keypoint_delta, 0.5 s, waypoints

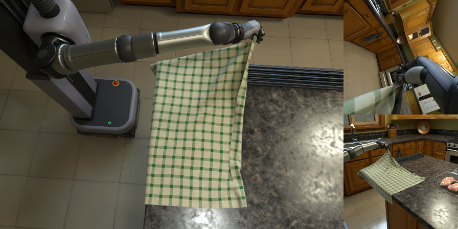R 302 732 547, 53 85 2, 72 -46 52, 0, tips 14 37 105, 18 42 106, 3 39 105, -10 38 102. Camera 1767, 0 95 33, 100 0 0

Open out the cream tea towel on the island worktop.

R500500500t505542472i496474485m502487492r500501500
